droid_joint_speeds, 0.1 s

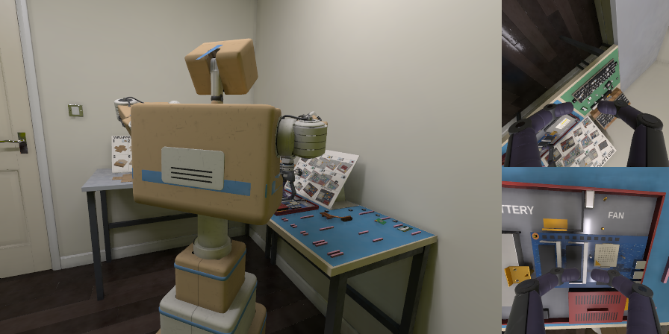R joints 102 0 -126 58 -67 26 -75, 483 -160 33, -2 -5 -100, -71 -70 5, 14, tips 0 -16 130, 0 15 130. L joints 122 61 -106 119 -62 -11 -17, 491 316 213, 62 -17 -76, 77 31 56, 32, tips 0 25 130, 0 -24 130. Torso joints 451. Base. Camera -626 -338 400, 93 32 -19, 33 -94 4

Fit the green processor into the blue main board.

[0.04, 0.00, 0.01, 0.00, -0.03, 0.03, -0.01, 0.89, 0.000, 0.000, 0.000, 0.000, 0.000, 0.000, 0.00, 0.00, 0.00, 0.00, 0.00, 0.00, 0.00, 0.74, 0.000, 0.000, 0.000, 0.000, 0.000, 0.000, 0.000, 0.000, 0.000, 0.00]
